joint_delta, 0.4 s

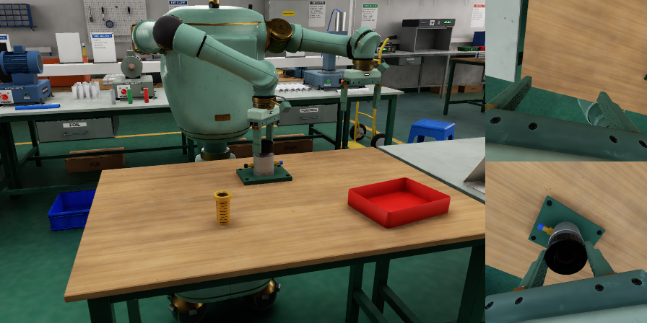R joints 103 -4 -118 80 -99 75 -162, 452 54 900, 0 0 -100, 64 -77 0, 59. L joints 47 78 -36 115 125 -120 74, 393 416 989, 0 0 -100, 0 -100 0, 110. Torso joints 331. Base. Camera 1519 -322 1243, -91 26 -33, 28 96 -1

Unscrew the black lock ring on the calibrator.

R501501500502501500482514 L500500500501500500500500 B500500500
